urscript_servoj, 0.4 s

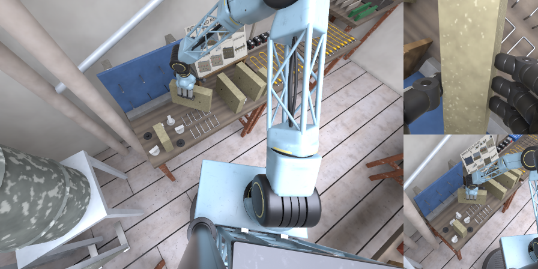R joints -8 47 39 109 -66 41 -79, 625 366 244, 23 -5 -97, -95 18 -24, 48, tips 0 -37 175, 30 35 178, 0 35 178, -30 35 178. Torso joints 637. Base. Camera 0 212 1016, 41 6 -91, 14 -99 0
servoj([-0.1348, 0.8194, 0.6792, 1.9037, -1.1549, 0.7242, -1.3833])
rq_move(174)
set_thumb([0.000, -0.037, 0.175])
set_index([0.030, 0.035, 0.178])
set_middle([0.000, 0.035, 0.178])
set_ring([-0.030, 0.035, 0.178])
set_torso([0.637])
set_base([0.000, 0.000, 0.0000])

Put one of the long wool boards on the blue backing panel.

servoj([-0.2229, 0.8659, 0.7362, 1.8967, -1.2478, 0.6996, -1.5035])
rq_move(198)
set_thumb([0.000, -0.020, 0.171])
set_index([0.030, 0.024, 0.176])
set_middle([0.000, 0.024, 0.176])
set_ring([-0.030, 0.024, 0.176])
set_base([0.000, 0.000, -0.0001])
